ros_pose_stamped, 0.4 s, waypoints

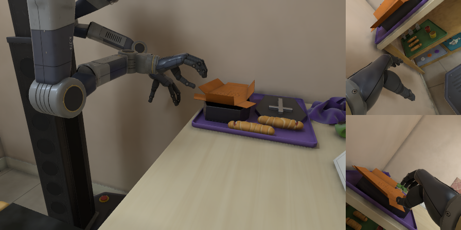R 363 87 911, 75 3 -66, 66 3 75, 38, tips 15 20 125, 21 73 125, 4 73 125, -13 73 122, -27 76 109. L 208 260 762, 0 0 -100, -100 9 0, 96, tips 15 12 123, 21 -106 124, 4 -106 125, -13 -107 122, -28 -104 102. Base. Camera 423 -705 1102, -16 91 -38, 98 18 2
right_pose: {position: {x: 0.3633, y: 0.0868, z: 0.9105}, orientation: {x: 0.629, y: 0.659, z: 0.297, w: 0.285}}
right_gripper: {position: 0.0379}
right_thumb: {thumb_x: 0.0152, thumb_y: 0.0204, thumb_z: 0.1246}
right_index: {index_x: 0.0212, index_y: 0.0732, index_z: 0.1254}
right_middle: {middle_x: 0.0039, middle_y: 0.0735, middle_z: 0.1254}
right_ring: {ring_x: -0.0128, ring_y: 0.0730, ring_z: 0.1215}
right_little: {little_x: -0.0272, little_y: 0.0757, little_z: 0.1089}
left_pose: {position: {x: 0.2085, y: 0.2604, z: 0.7624}, orientation: {x: 0.676, y: -0.737, z: -0.001, w: 0.001}}
left_gripper: {position: 0.0960}
left_thumb: {thumb_x: 0.0150, thumb_y: 0.0120, thumb_z: 0.1231}
left_index: {index_x: 0.0211, index_y: -0.1057, index_z: 0.1242}
left_middle: {middle_x: 0.0040, middle_y: -0.1062, middle_z: 0.1253}
left_ring: {ring_x: -0.0126, ring_y: -0.1069, ring_z: 0.1215}
left_little: {little_x: -0.0282, little_y: -0.1044, little_z: 0.1022}
base: {forward: 0.0000, left: 0.0000, turn_left: 0.000}

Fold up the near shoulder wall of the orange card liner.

right_pose: {position: {x: 0.3490, y: 0.0798, z: 0.8932}, orientation: {x: 0.622, y: 0.659, z: 0.308, w: 0.289}}
right_gripper: {position: 0.0380}
right_thumb: {thumb_x: 0.0151, thumb_y: 0.0205, thumb_z: 0.1246}
right_middle: {middle_x: 0.0042, middle_y: 0.0733, middle_z: 0.1248}
right_ring: {ring_x: -0.0128, ring_y: 0.0732, ring_z: 0.1215}
right_little: {little_x: -0.0272, little_y: 0.0755, little_z: 0.1089}
left_pose: {position: {x: 0.2086, y: 0.2604, z: 0.7623}, orientation: {x: 0.676, y: -0.737, z: -0.001, w: 0.001}}
base: {forward: 0.0002, left: -0.0001, turn_left: 0.000}
